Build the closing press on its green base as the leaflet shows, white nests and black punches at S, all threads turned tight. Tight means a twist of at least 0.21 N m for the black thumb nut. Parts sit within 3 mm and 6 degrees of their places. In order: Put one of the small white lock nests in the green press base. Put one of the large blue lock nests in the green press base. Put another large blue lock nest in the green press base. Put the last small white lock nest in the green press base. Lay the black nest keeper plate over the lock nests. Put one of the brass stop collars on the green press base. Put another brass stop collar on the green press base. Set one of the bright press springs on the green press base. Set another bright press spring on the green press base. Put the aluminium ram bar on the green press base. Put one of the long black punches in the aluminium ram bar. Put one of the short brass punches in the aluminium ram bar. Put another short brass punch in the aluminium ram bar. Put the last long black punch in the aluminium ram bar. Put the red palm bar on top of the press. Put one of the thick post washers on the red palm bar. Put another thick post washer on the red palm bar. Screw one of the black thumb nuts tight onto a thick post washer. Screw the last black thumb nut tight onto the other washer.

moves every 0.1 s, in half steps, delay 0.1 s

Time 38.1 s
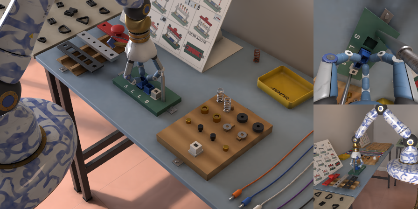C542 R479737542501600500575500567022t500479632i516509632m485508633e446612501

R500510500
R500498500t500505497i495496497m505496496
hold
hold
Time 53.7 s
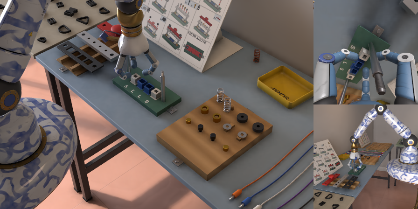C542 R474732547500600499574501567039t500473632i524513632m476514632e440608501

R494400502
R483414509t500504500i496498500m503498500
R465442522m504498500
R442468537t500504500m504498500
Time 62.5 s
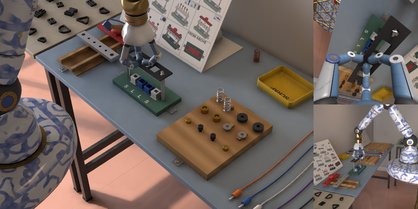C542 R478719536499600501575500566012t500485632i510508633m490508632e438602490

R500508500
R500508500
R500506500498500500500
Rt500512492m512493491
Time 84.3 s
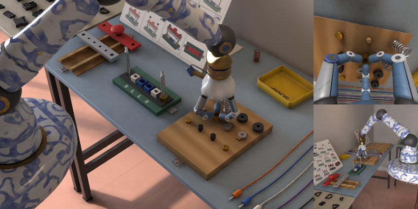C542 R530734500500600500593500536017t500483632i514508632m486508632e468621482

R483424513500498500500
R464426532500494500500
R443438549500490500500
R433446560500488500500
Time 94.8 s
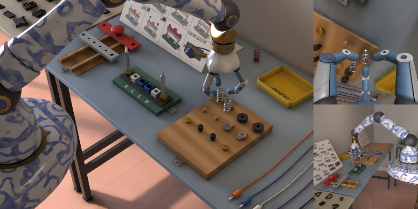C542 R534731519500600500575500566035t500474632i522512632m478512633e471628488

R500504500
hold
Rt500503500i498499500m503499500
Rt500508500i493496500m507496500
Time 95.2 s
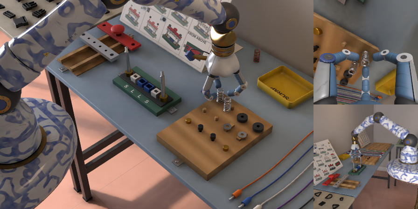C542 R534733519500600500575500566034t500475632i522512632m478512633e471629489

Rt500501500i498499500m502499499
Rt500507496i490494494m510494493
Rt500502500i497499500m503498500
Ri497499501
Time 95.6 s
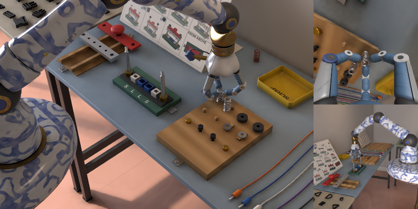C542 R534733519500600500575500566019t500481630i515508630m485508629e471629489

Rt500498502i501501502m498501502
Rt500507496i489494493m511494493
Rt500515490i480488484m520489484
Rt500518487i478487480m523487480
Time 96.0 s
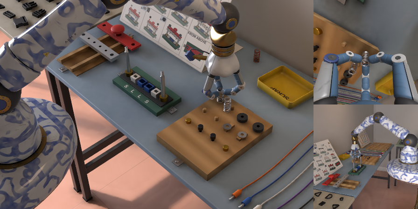C542 R534733519500600500575500566014t500483631i512507630m488507630e471629489

Rt500516489i480488482m520489482
Rt500515490i481489484m519489484
Rt500514491i482490486m517490486
Rt500512492i483491487m515491488
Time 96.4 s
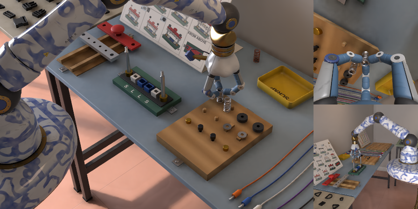C542 R534733519500600500575500566014t500483631i513507631m488507631e471629489

Rt500511492i485492488m514491489
R500496500t500509494i487493490m512493491
R498480500i488494491m511493491
R494460500t500508495m510493492
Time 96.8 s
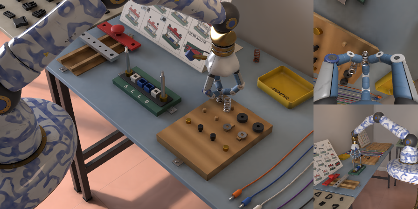C542 R534732519500600500575500566014t500483631i513507631m488507631e471629488

R476444503i488494492
R454438505
R429434508i489494492
R411436511
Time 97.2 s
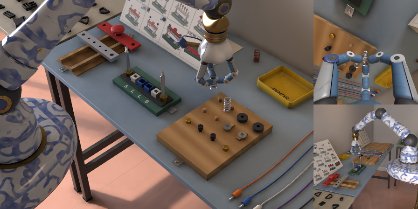C542 R528721520500600500575500566014t500483631i512507631m488507631e465620487

R403438511
R401440513
R403442511
R411448511
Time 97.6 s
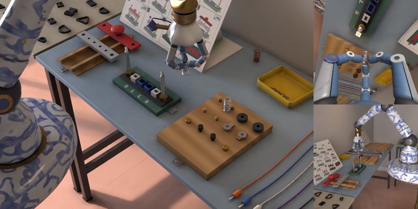C542 R505706522501600500575499566014t500483631i512507631m488507631e445602483

R431470508
R454494505
R476512503
R490518501
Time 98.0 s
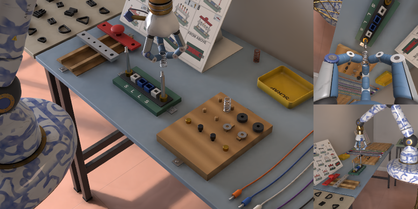C542 R495703523501600500575500566014t500483631i512507631m488507631e438598481

R498514502
hold
hold
hold
hold
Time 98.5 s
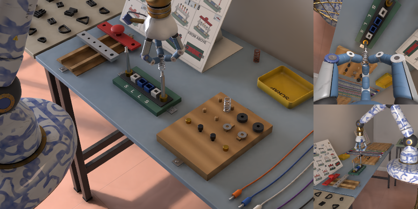C542 R494705523500600500575500566014t500483631i512507631m488507631e439599482

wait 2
R500502500
R502506500
R502510500500500502500
R502510500
R502510500
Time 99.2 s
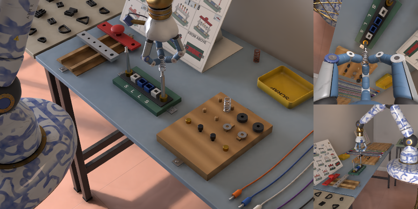C542 R495707523499600500575501566014t500483631i512507631m488507631e440599483

R500510500
R500510500
R500510500
R500510500
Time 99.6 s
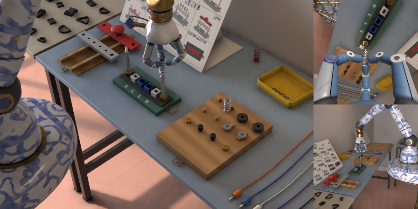C542 R495709523499600500575501566014t500483631i512507631m488507631e441600484

R500510500
R500510500
R500512500
R500512500
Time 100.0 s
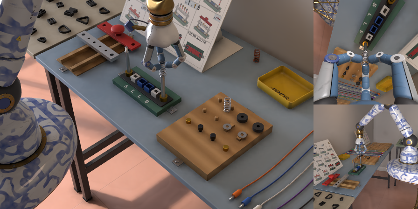C542 R495712523499600500575501566014t500483631i512507631m488507631e442601484

R500510500
R500510500
R500510500
R500506500
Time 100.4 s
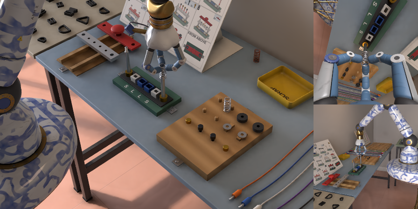C542 R495714523499600500575501566014t500483631i512507631m488507631e443602485

hold
hold
R500512500
R500528500
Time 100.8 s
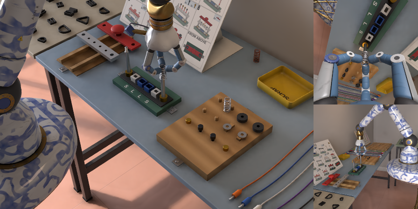C542 R495714524499600500575501566014t500483631i512507631m488507631e443602485

R500544500
R500552500
R500552500
R500546500
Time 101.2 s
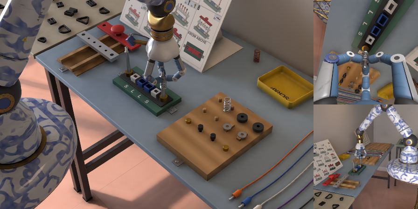C542 R495724524499600500575501566014t500483631i512507631m488507631e447605488

R500534500
R500522500
R500510500
hold
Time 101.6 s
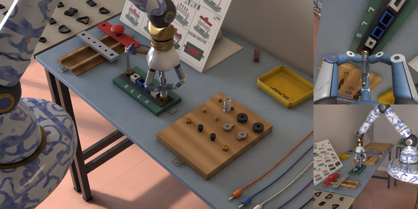C542 R495731524499600500575501566014t500483631i512507631m488507631e450608490

hold
Rt500504498i494497496m505496496
Rt500500499i499500500m501500500
Rt500499500i501500500m499500500
Rt500498500i502501500m499501500
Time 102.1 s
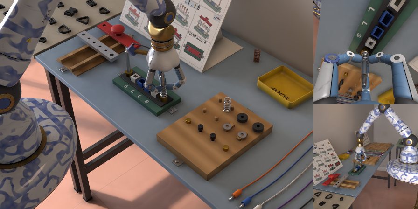C542 R495731524499600500575501566016t500482631i513508631m487507631e450608490

Rt500498500i502501500m498501500
Rt500497500i503501500m498501500
Rt500494500i507504500m493504500
Rt500495501i507504501m493504501
Rt500497501
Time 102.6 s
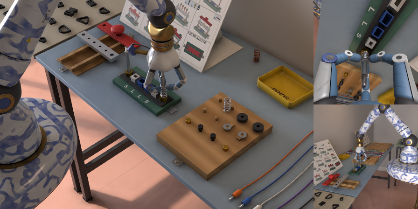C542 R495731524499600500575501566023t500478632i516509631m484509631e450608490

hold
hold
hold
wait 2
R500482500
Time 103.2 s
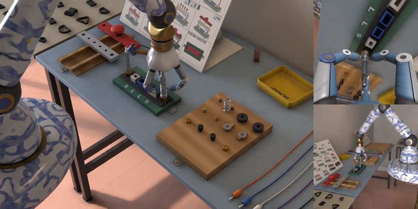C542 R495731524499600500575501566033t500475633i521512632m479512632e450608490

R500458500
R500430498
R504414496
R521422491
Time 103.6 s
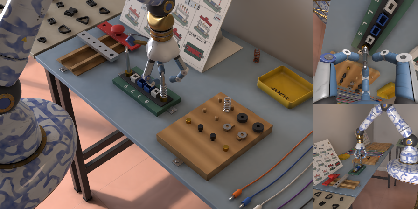C542 R495718523499600500575501566033t500475633i521512632m479512632e445603486

R543444486
R571474476
R596496469
R606512464
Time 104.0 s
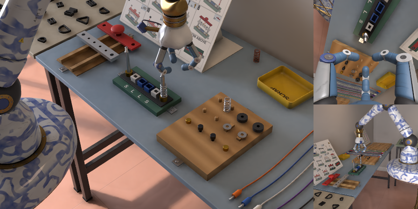C542 R509710519499600500575501566033t500475633i521512632m479512632e450605484

R608520462500500498500
R606522462
R602524463
R580530472
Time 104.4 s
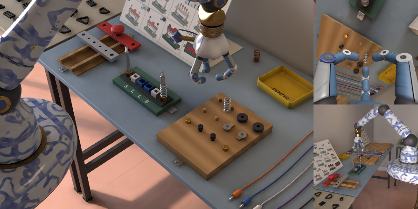C542 R528714512498600500575501566033t500475633i521512632m479512632e460613483

R555534481500498496500
R530532492
R512524497
R500514498
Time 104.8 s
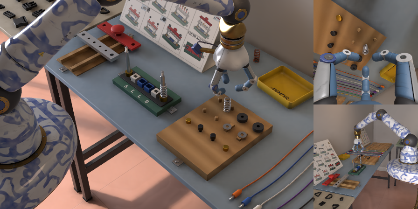C542 R539721509500600500575500567033t500475633i521512632m479512632e470624482

R498504500
hold
hold
hold
hold
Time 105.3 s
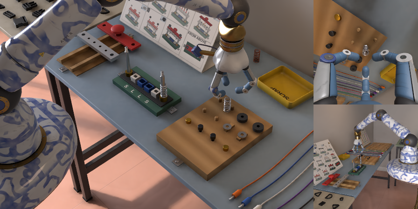C542 R539722509500600500575500567033t500475633i521512632m479512632e470624483

hold
R500514500
R500530500
R500542500
R498546500
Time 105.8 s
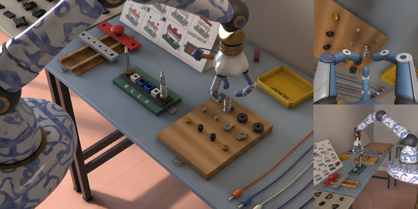C542 R539726509500600500575500567033t500475633i521512632m479512632e471625483

R498536500
R500524500
R500510500
hold
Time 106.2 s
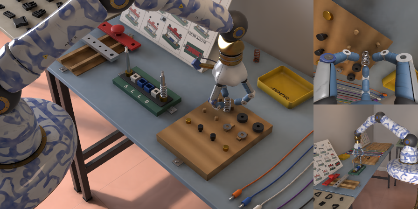C542 R539733509500600500575500567033t500475633i521512632m479512632e473629484

hold
Rt500504500i498499500m502499500
Rt500506500i493496500m507496500
Ri491495500m508495500
Rt500504500i496498500m504498500
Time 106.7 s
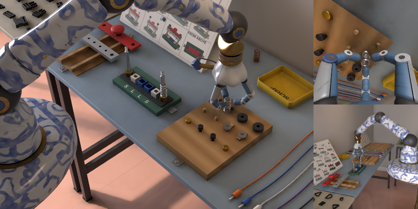C542 R539733509500600500575500567025t500479633i518510632m482510632e473628484

Rt500503500i496498500m504498500
Rt500503500
Rt500504500
Rt500504497i493496495m507496495
Rt500509493i486492489m513492489
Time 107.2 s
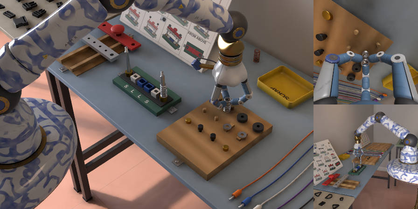C542 R539733509500600500575500567016t500483633i514508633m486508633e473628484

Rt500509492i486491488m514492488
Rt500507495i489493492m511494492
Rt500506496i490494493m510495493
hold
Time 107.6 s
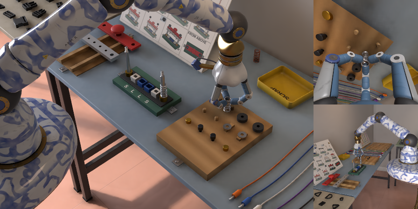C542 R539733509500600500575500567013t500484631i512507631m488507631e473628484

R500498500t500505496i491495494m509495494
R500484500m509496494
R496466502i492495494
R483456509t500505497
R467454520
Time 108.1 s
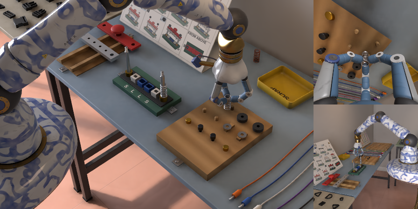C542 R538728509500600500575500567013t500484631i512507631m488507631e470625483

R446454535
R427454546
R419454552
R417454552500502502500
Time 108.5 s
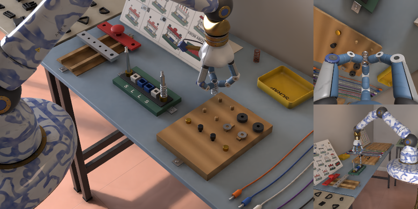C542 R526719517501600500575499567013t500484631i512507631m488507631e460614486

R417456552
R415460553
R413466555
R411472557
